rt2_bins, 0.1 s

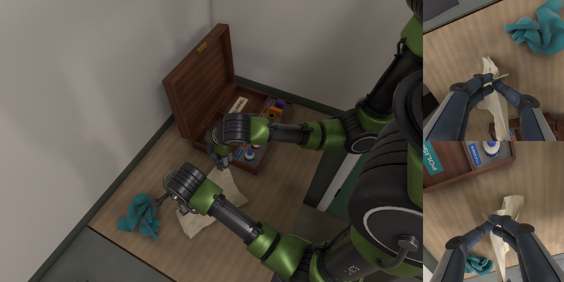R 460 -26 155, -4 1 -100, -98 21 4, 0, tips 0 -9 145, 12 3 147, -12 4 146. L 485 163 155, -4 2 -100, 92 -39 -4, 0, tips 0 7 146, 12 -7 148, -12 -6 147. Base. Camera 190 446 983, 33 -52 -79, -87 -50 -3

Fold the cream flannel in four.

0 129 128 134 128 128 124 255 128 128 128 128 128 128 128 128 128 131 127 134 129 128 125 255 128 128 128 128 128 128 128 128 128 128 128 128
